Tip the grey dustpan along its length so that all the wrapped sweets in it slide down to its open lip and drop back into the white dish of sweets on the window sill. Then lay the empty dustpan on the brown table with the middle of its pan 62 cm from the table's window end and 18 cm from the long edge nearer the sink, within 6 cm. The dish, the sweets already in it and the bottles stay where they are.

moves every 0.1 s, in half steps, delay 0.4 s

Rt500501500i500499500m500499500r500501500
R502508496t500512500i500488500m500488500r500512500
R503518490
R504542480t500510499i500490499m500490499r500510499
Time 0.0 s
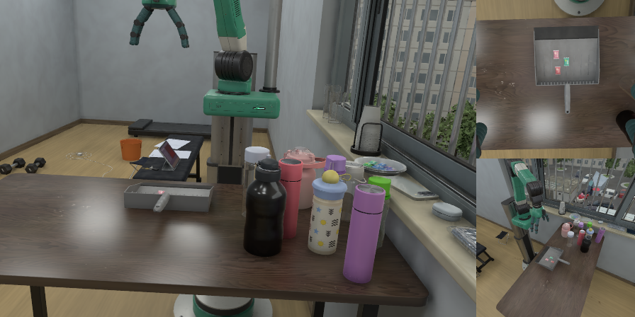C516 R444496537500600500600500499126t518426647i518574647m482574647r482426647e481422602

R506566467498500499500t500506499i500490499m500490499r500510499
R509590457496500500500t500506500i500489500m500489500r500511500
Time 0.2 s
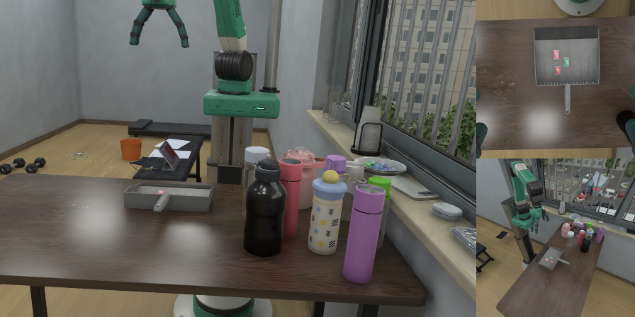C516 R444496537500600500600500499126t518427647i518573647m482573647r482427647e480422602

R512598452t500506500i500488500m500488500r500512500
R513604450496500500500t500506500i500488500m500488500r500512500
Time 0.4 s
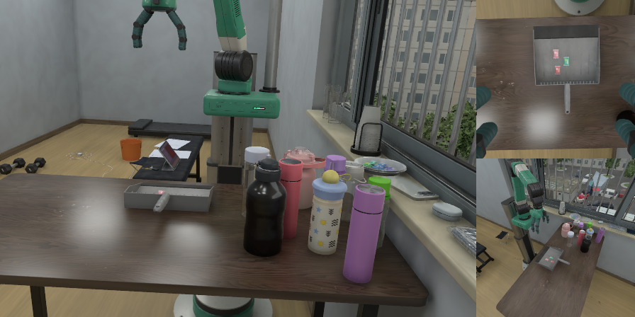C516 R444498536500600500600500499109t518437647i518562647m482562647r482438647e480423602

R513606450496500500500t500507500i500488500m500488500r500512500
R512606452t500508500i500488500m500488500r500512500
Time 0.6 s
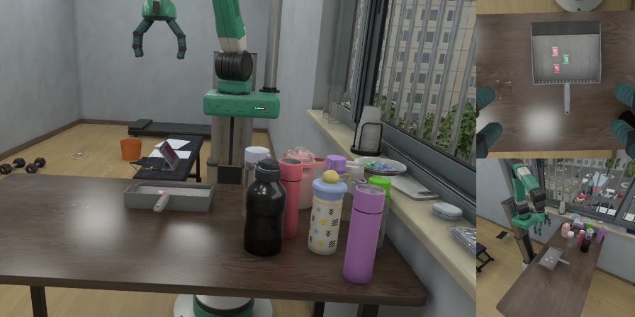C516 R445506532500600499600500499100t518441646i518557646m482557646r482443646e479424598

R512606452496500500500t500509500i500488500m500488500r500512500
R512606452t500509500i500488500m500488500r500512500
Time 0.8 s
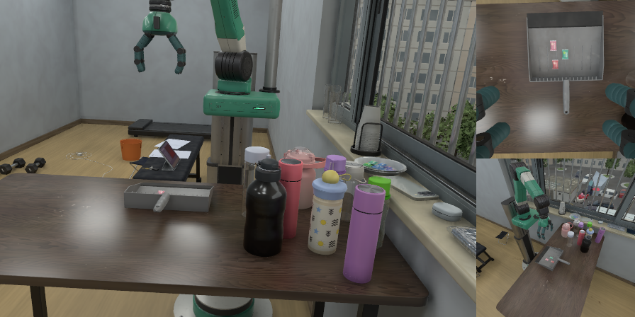C516 R446517527500600498600500499089t518445646i518550647m482550647r482450647e478426593

R511604454495500502500t500509500i500494500m500494500r500506500
R511604454t500512500i500495500m500495500r500505500
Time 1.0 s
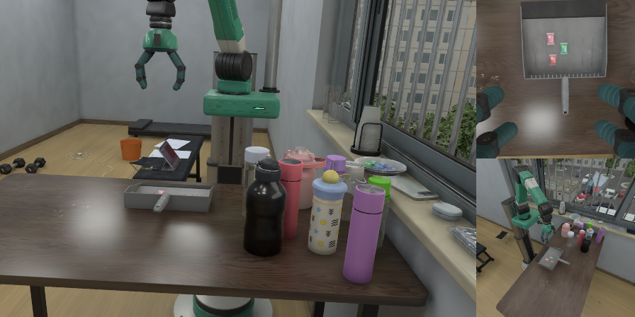C516 R447528522500600497600500499077t518449646i518542647m482542647r482458647e476430587

R512606452496500500500t500512500i500496500m500496500r500504500
R510608451496500500500t500501500r500503500
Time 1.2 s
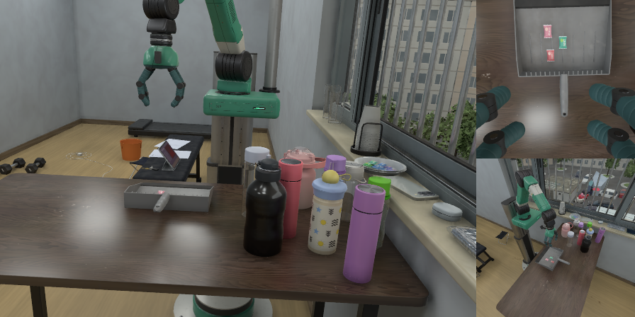C516 R449539517501600496600499499064t518455646i518535647m482535647r482465647e474434580

R511608454t500508498i500483496m500483496r500517496
R510604460496500500500t500504500i500499500m500499500r500501500
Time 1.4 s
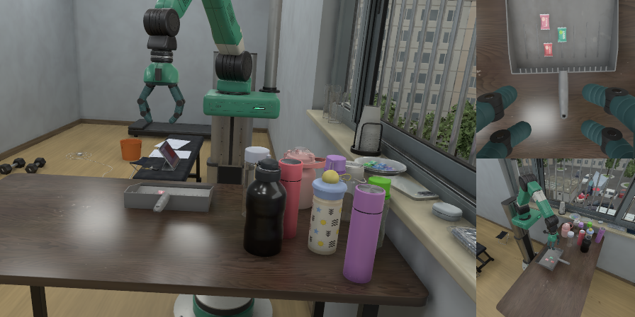C516 R450549512500600495600500499054t518461646i518531647m482531647r482469647e473439573

R509600466t500513497i500485495m500485495r500515495
R505590473t500501501i500507502m500507502r500493502
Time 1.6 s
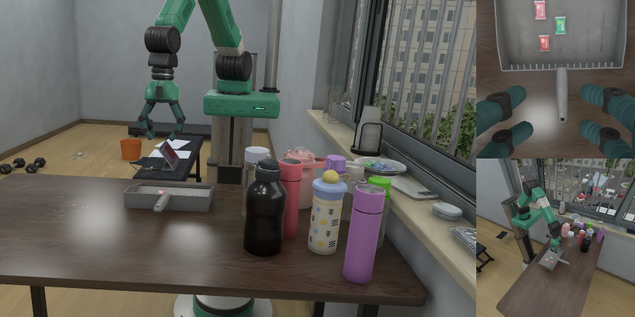C516 R451560507500600494600500499044t518469647i518529647m482529647r482471647e471446566

R505574482497500501500
R505554491
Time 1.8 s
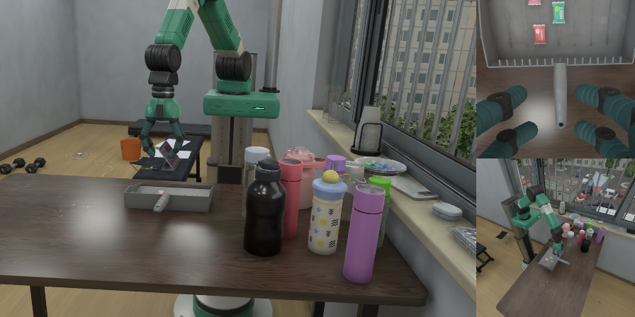C516 R452571503500600493600500499034t518471646i518521645m482521645r482479645e470454559

R502536496
R499518497t500499500
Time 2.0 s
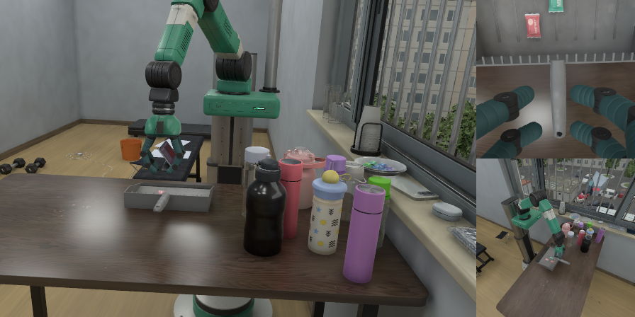C516 R453582499500600492600499499025t518477645i518518644m482518644r482482644e469461553

hold
hold
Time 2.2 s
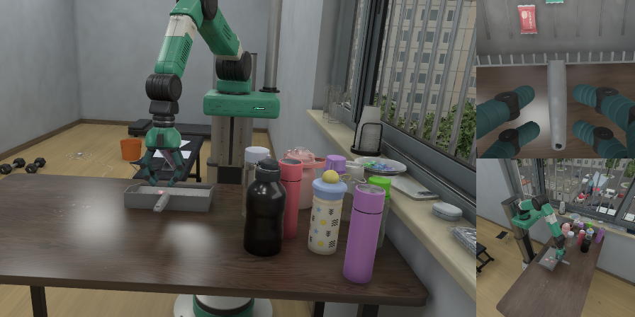C516 R453589498500600492600500499035t518474646i518524646m482524646r482475646e469467550

R501504503t500501500i500498500m500498500r500502500
R502524501t500505500i500494500m500494500r500506500
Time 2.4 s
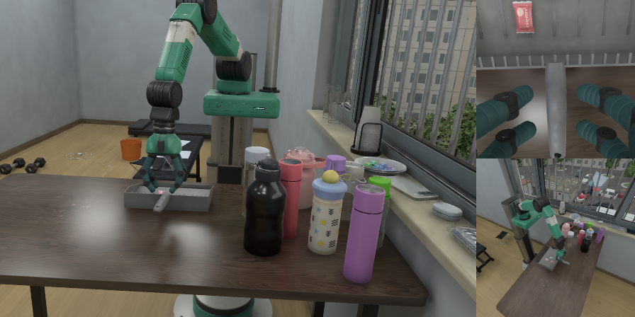C516 R454592497500600491600500499037t518473647i518526647m482526647r482473647e469470548

R503544499
R503542499t500505500i500494500m500494500r500506500
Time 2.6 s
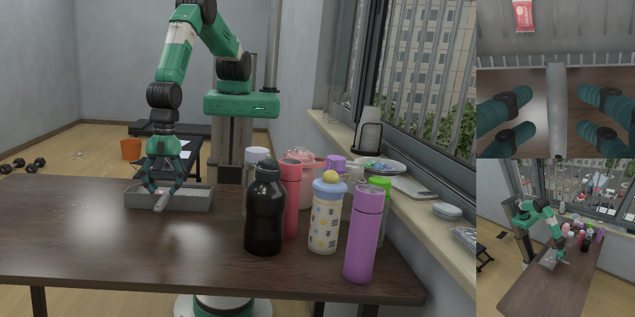C516 R453592497500600491600500499038t518473646i518527647m482527647r482473647e469471548

R500526500t500505500i500494500m500494500r500506500
R500510500t500505500i500494500m500494500r500506500
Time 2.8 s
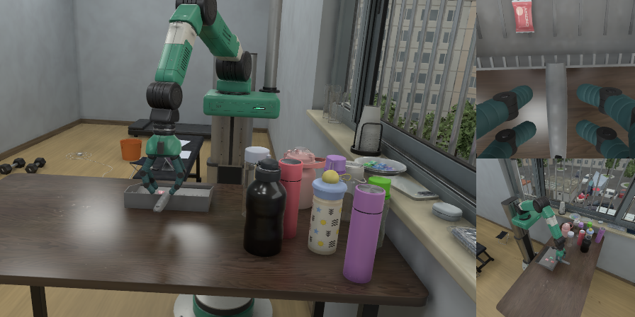C516 R454594497500600491600500499034t518475646i518525647m482525647r482475647e468472547

Rt500505500i500494500m500494500r500506500
Rt500505500i500499499m500499499r500501499
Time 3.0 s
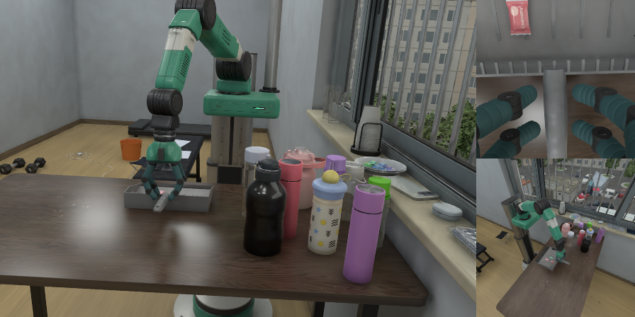C516 R454598497500600491600500499028t518477646i518522647m482522647r482478647e468474546

Rt500511495i500482492m500482492r500519492
Rt500523489i500466481m500466481r500535481
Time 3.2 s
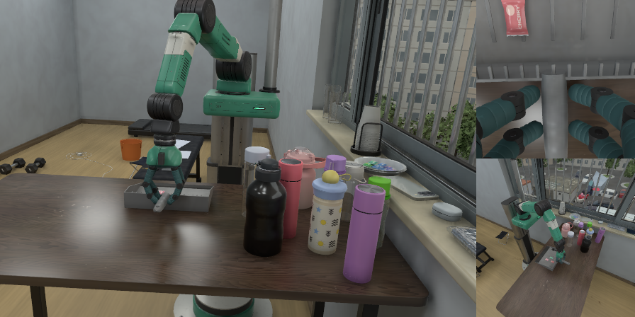C516 R454600497500600491600500499021t518481646i518518647m482518647r482482647e468477545

Rt500531481i500455469m500455469r500545469
Rt500530482i500456470m500456470r500544470
Rr500543471
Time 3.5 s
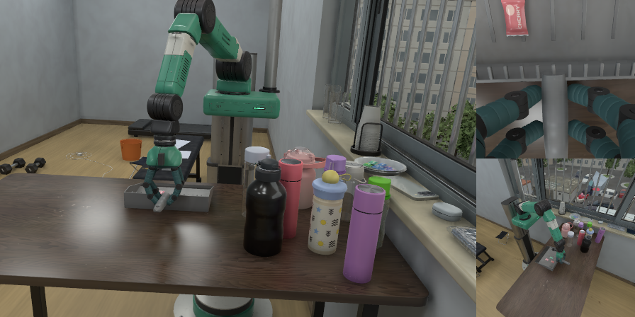C516 R454600497500600491600500499019t518482647i518517647m482517647r482482648e468477545

Rt500529483
hold
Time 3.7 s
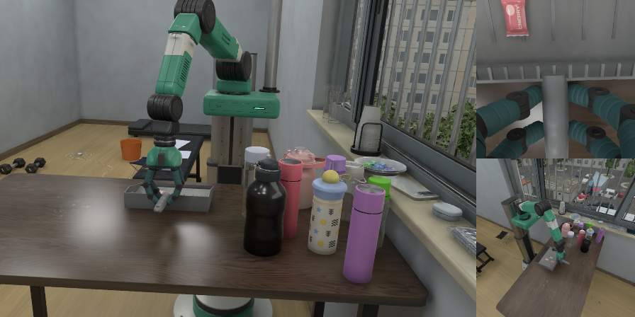C516 R454600497500600491600500499016t518484646i518516646m482516646r482484646e468477545

hold
R500494500
R500486500502500501500
R499472502504500500500
R499458502506502501500
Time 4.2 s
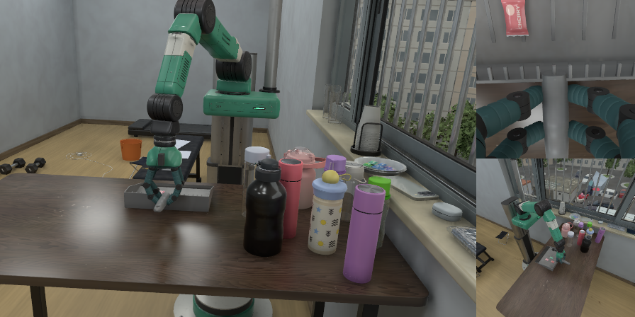C516 R454600497500600491600500499015t518485645i518516646m482516646r482485646e468477545

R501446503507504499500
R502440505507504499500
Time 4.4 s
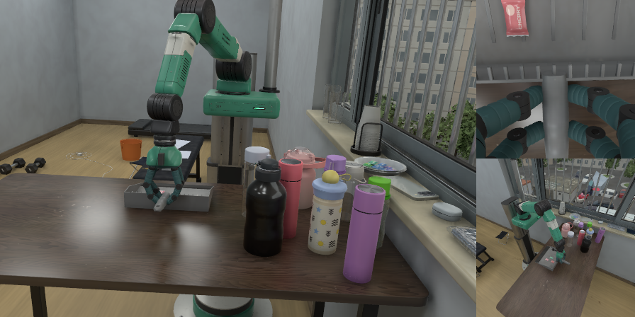C516 R454600497500600491600500499015t518485646i518516646m482516646r482485646e468477545

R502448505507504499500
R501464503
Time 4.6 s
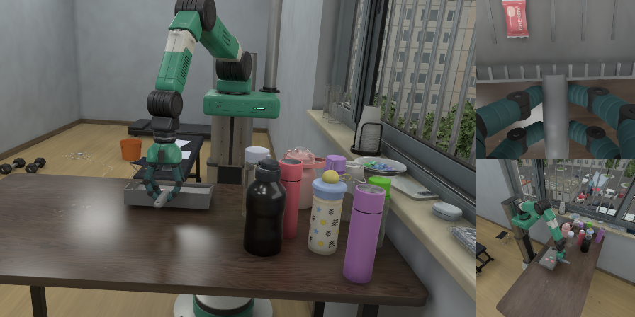C516 R454597497500600492600500499015t518485646i518516646m482516646r482485646e468475546

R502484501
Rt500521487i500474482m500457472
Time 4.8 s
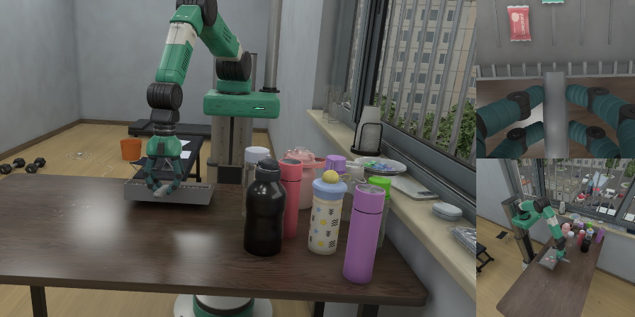C516 R454590498500600495600500497015t518485645i518516646m482516646r482485646e469470548

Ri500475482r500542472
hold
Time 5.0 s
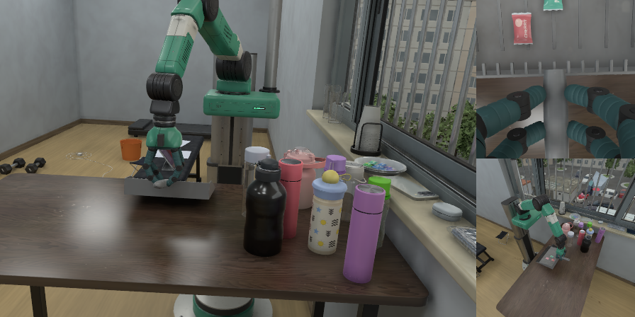C516 R454586499500600496600500496000t518492643i518502640m482516646r482485646e470468549

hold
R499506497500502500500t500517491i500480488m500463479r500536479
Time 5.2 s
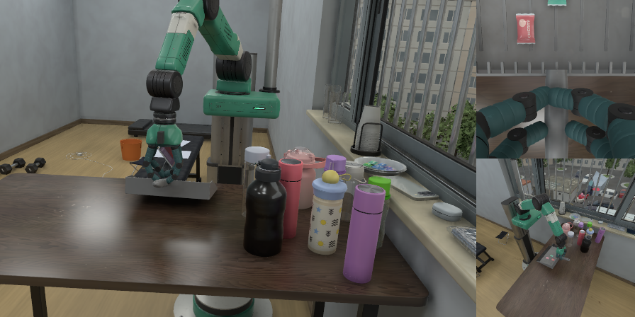C516 R454585498500600497600500496000t518491643i518500639m482516646r482485646e470467550

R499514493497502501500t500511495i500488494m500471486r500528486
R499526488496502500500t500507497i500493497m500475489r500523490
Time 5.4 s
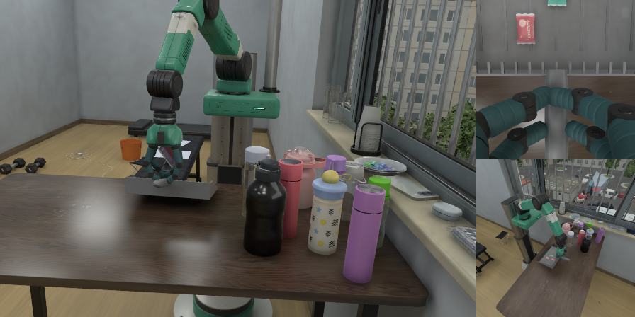C516 R454585498500600497600500496000t518491643i518500640m482516646r482485646e470467550

R500534487493502501500t500505498i500496498m500479491r500519492
R500540487493502501500t500503499i500498499m500482493r500517493
R501534489t500501500i500499500m500483493r500515494
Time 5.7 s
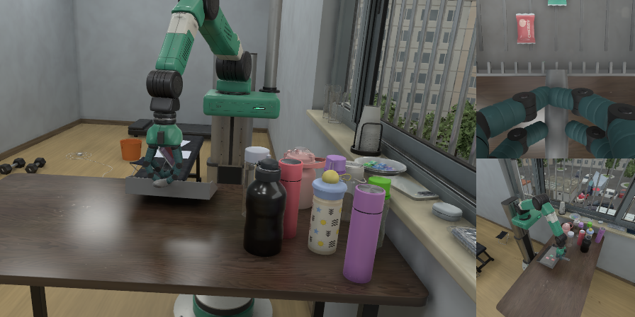C516 R454586498500600497600500495000t518491643i518501640m482516646r482485646e470468549

R502526492496502500500i500500501m500485494r500513495
R501518494496502500500t500503500i500499501m500490497r500509497
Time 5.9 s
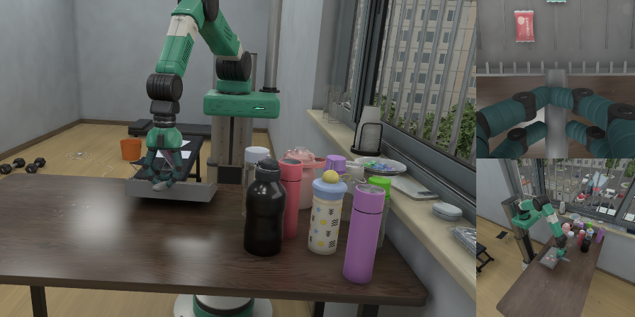C516 R454588497500600495600500495000t518491643i518501641m482516646r482484646e470469548

R501512498m500495499r500505499
Rt500500502i500503504m500502503r500498503
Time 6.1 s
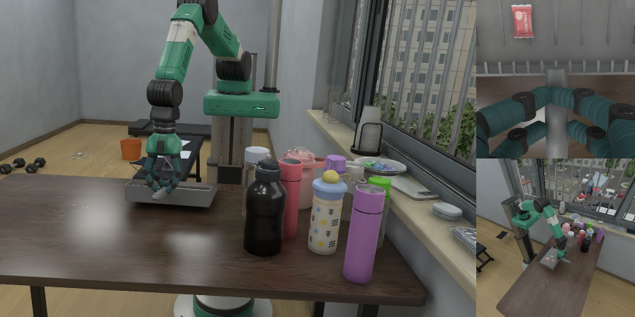C516 R454592496499600493600500494000t519490643i518502641m482517647r482484647e470472547

Rt500500502m500501503r500499503
Rt500501502i500501503m500500502r500501502
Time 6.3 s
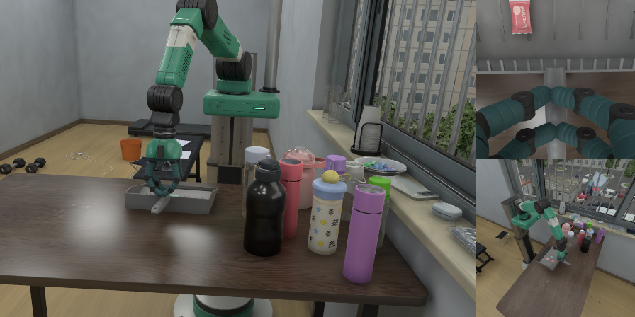C516 R454595494499600492600500493000t519490644i518503642m482506643r482494643e469475546

Rt500503501i500498501m500497501r500503501
Rt500485500i500519500m500516500r500483500
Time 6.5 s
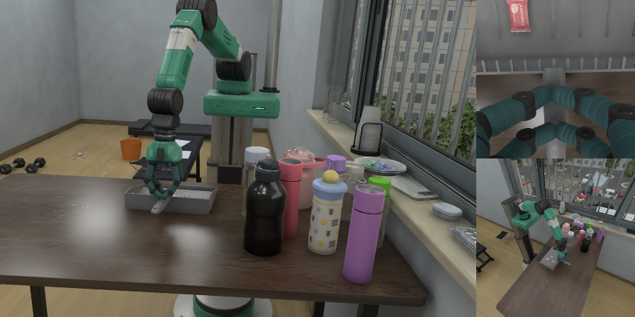C516 R454596494499600491600500493000t519490644i518503643m482506644r482493644e469475546

Rt500477499i500528499m500520500r500478500
Rt500476499i500528499m500522500r500479500
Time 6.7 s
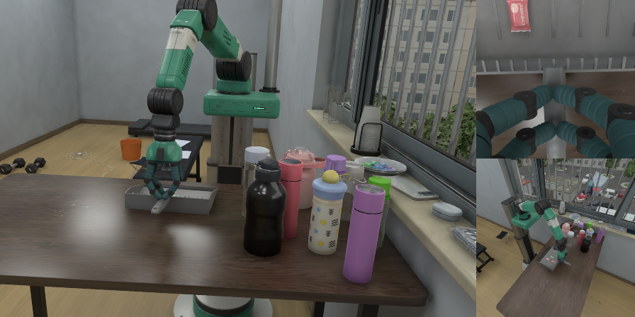C516 R454596494499600491600500493000t519491645i518506646m482507646r482492646e469475546

Rt500492500i500514500m500512500
Rt500502501i500500501m500504500r500497500
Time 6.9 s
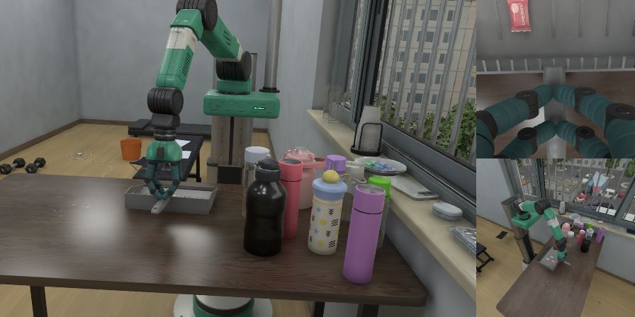C516 R454595494499600491600500493000t519491647i518506647m482507647r482493647e469475546

Ri500495501r500501500
Rm500499500
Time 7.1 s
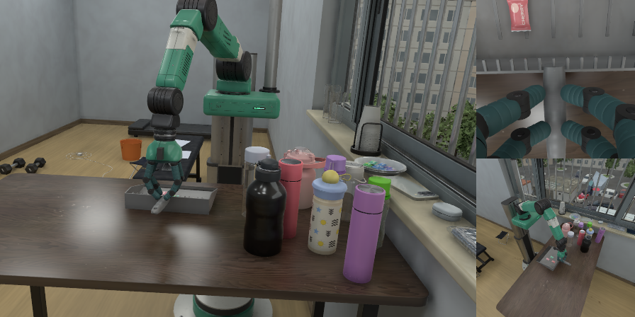C516 R454596494499600491600500493024t519479646i518518646m482517646r482482646e469475546

Rt500501500
hold
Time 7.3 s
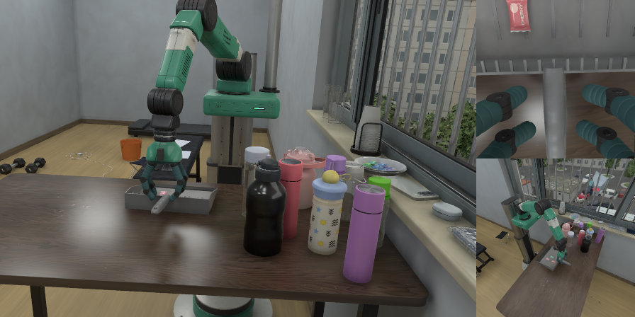C516 R454596494499600491600500493048t519468646i518532646m482528647r482472647e469475546

hold
R500512500t500506500i500495500m500495500r500505500
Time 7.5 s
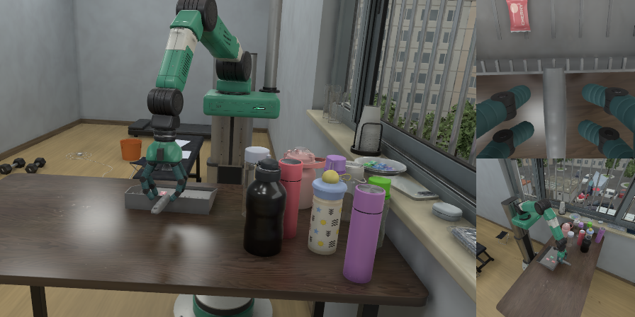C516 R454596494499600491600500493042t519472647i518530647m482528647r482472647e469475546

R500524500
R500524500t500506500i500495500m500495500r500505500
R500514500t500506500i500495500m500495500r500505500
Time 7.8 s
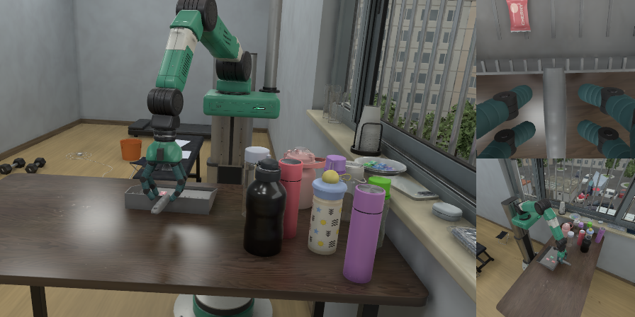C516 R454596494499600491600500493039t519473647i518528647m482528647r482473647e469475546

R499506502t500506500i500495500m500495500r500505500
Rt500506500i500495500m500495500r500505500
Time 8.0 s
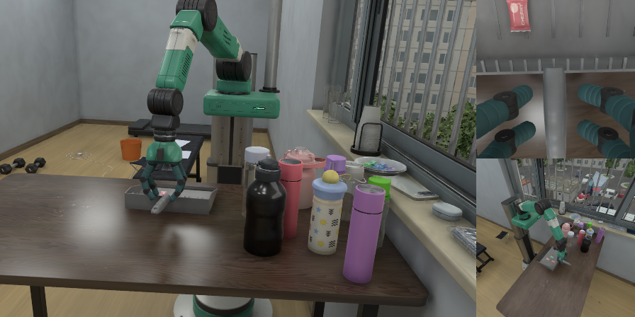C516 R454597494499600491600500493037t519474647i518527647m482527647r482474647e469476545

Rt500500499i500495500m500495500r500505500
Ri500499500m500499500r500505500
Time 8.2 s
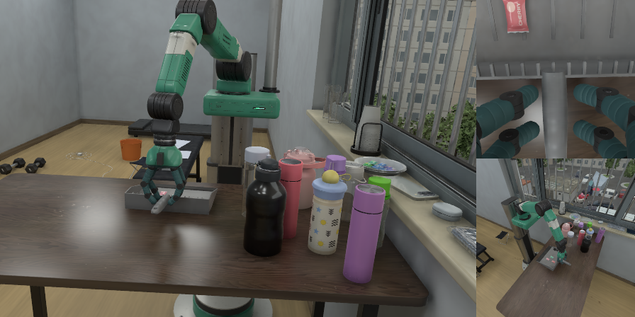C516 R454599494499600491600500493029t519479647i518523647m482523647r482477647e469478545

Rt500502500i500498500r500501500
Rt500515495i500481492m500482492r500518492
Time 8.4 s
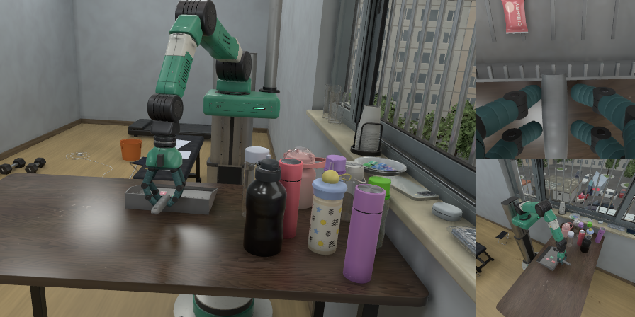C516 R454600494499600491600500493022t519482647i518520647m482520647r482480647e469478544

Rt500526488i500465481m500465482r500534481
Rt500533480i500455469m500455470r500543470
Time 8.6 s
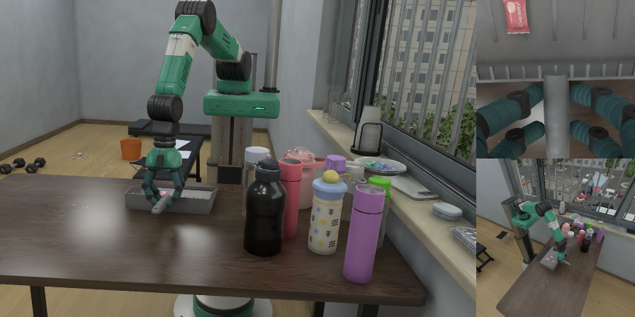C516 R454600494499600491600500493021t519482646i518518647m482519647r482483647e469478544

Ri500456470m500456471r500542471
Rm500457472
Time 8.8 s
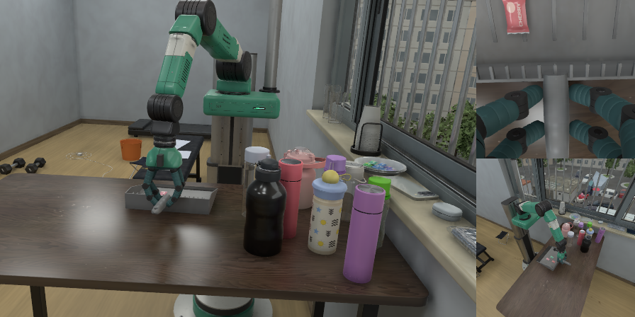C516 R454600494499600491600500493019t519483647i518518647m482519647r482483647e469478544

Ri500456471r500541472
R500496500
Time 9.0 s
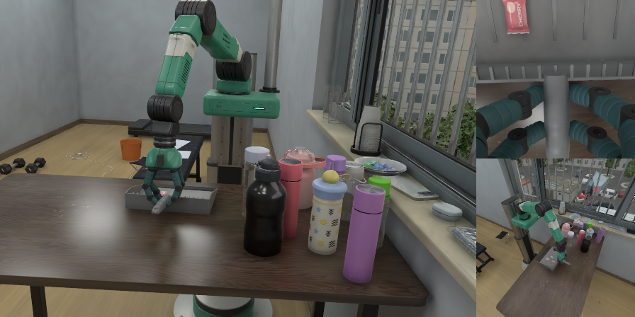C516 R454600495499600491600500493015t519486646i518517646m482517646r482486646e469478544

R500490500
R500480500503502499500
R500468500504502500500
R502454501507502499500
R501444503507502499500
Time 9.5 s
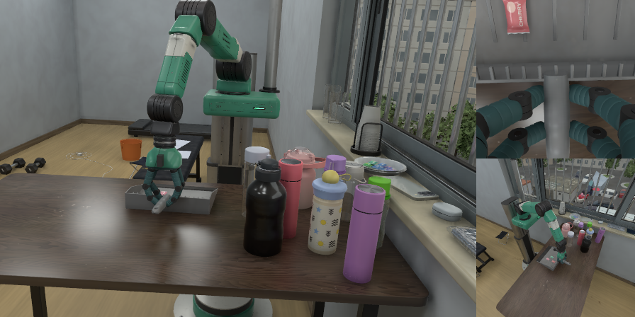C516 R454600494499600491600500493015t519486646i518517646m482517646r482486646e469478544

R501444503507504499500
R501458503
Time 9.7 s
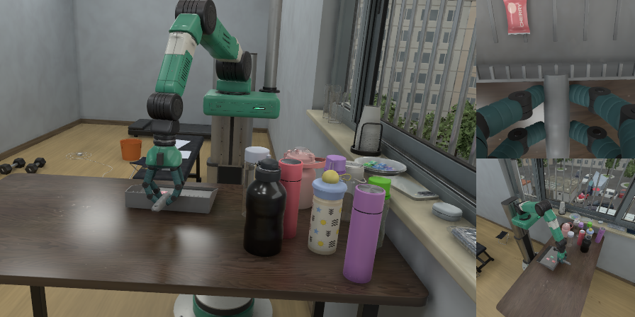C516 R454599494500600491600500493015t519486646i518517646m482517646r482486645e469477545

R501474503504502500500
hold
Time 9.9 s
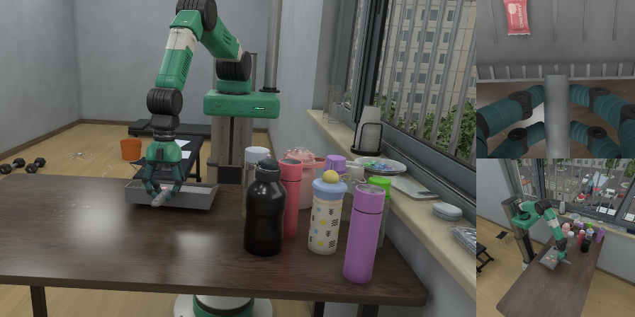C516 R454595495500600493600500492015t519486646i518517646m482517646r482486645e469474546

hold
R500500500503500499500
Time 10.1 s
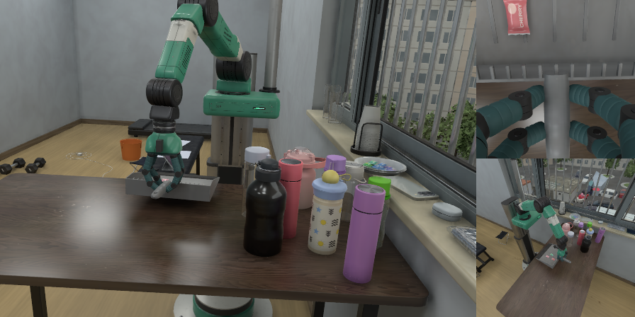C516 R454589495500600495600500491015t519486646i518517646m482517646r482486645e470471547

hold
Ri500456470r500541473
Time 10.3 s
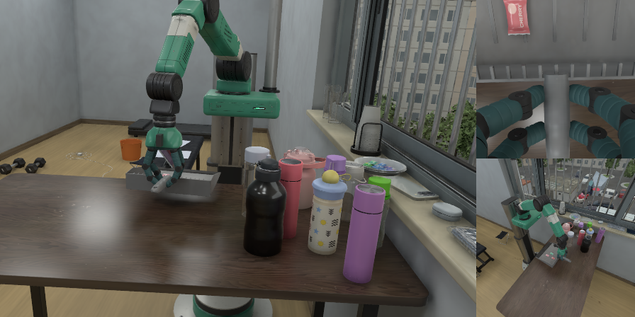C516 R454586495500600496600500490015t519486646i518517646m482517646r482486645e470469548

R502496501
R504486505503502499500
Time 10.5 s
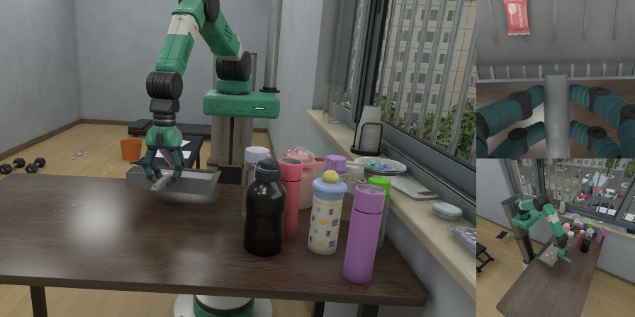C516 R454586495500600496600500490015t519486646i518517646m482517646r482486645e470469548

R506470510503506499500
R510444519503510499500
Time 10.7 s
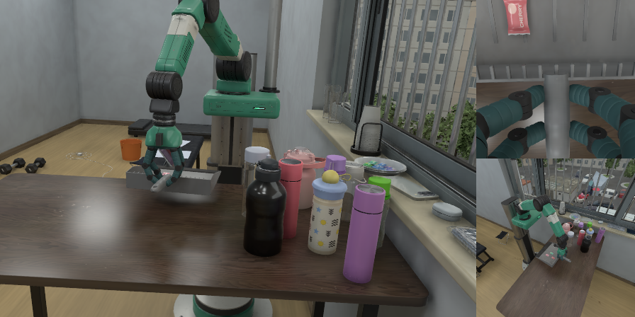C516 R454586495500600496600500490015t519486646i518517646m482517646r482486645e470469548

R514420525503516499500
R520402531502520501500
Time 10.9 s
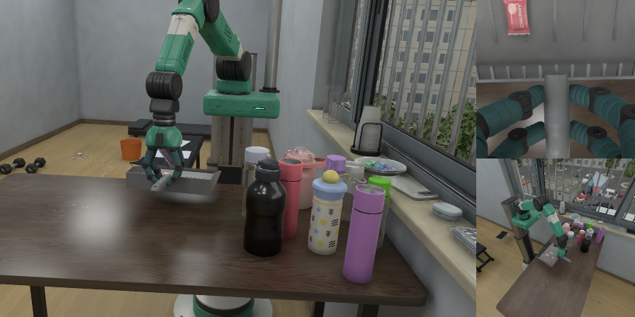C516 R454585495500600496600500490015t519486646i518517646m482517646r482486645e470469548

R524394536502522501500
R531392535503524499500
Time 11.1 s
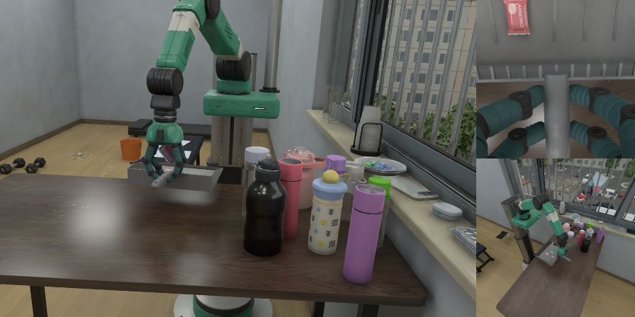C516 R455582496500600497599500487015t519486646i518517646m482517646r482486645e471467549

R540394531503526499500
R557402526502530501500r500540474
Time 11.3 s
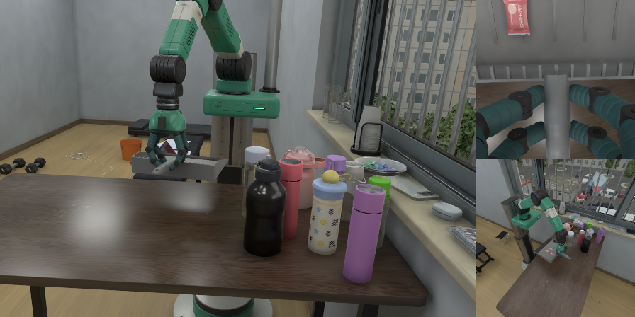C516 R457573499500600496598500481015t519486646i518517646m482517646r482486645e472460553

R573412521500532500500
R588428513499534502500
